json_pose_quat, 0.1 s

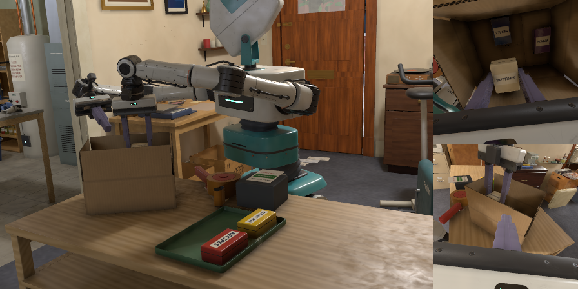R 559 -163 210, 5 91 -42, 100 -5 0, 0. L 523 -3 157, -6 -9 -99, 86 -51 -1, 54. Base. Camera 1144 1340 517, -55 -80 -24, -82 57 -6
{"right": {"position": [0.559, -0.163, 0.210], "rotation": [0.371, -0.612, -0.579, -0.390], "gripper": 0.000}, "left": {"position": [0.523, -0.003, 0.157], "rotation": [0.023, 0.868, 0.493, -0.047], "gripper": 0.054}, "base": [0.000, 0.000, 0.000]}

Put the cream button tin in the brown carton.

{"right": {"rotation": [0.372, -0.612, -0.579, -0.390]}, "left": {"position": [0.523, -0.001, 0.105], "rotation": [0.024, 0.868, 0.494, -0.047], "gripper": 0.049}}
